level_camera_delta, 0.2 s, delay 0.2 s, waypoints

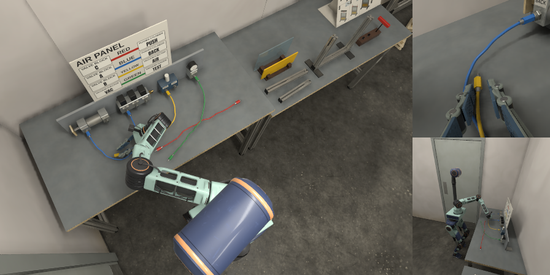R -362 1351 461, -74 59 -31, -37 1 93, 27. Base. Camera 1376, 4 93 37, 100 -4 0

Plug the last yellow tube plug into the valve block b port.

R494500496500506500500 B500500500
